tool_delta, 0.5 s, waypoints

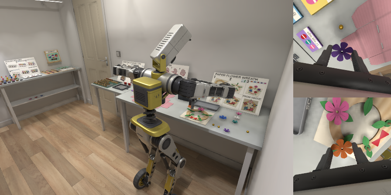R 350 613 1176, 0 100 0, 4 0 -100, 52. L -128 589 1634, 0 100 0, 16 0 -99, 52. Base. Camera 672, -2 40 91, 100 4 0

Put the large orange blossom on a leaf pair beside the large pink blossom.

R500500512500500500490 L500500500500500500490 B500500500
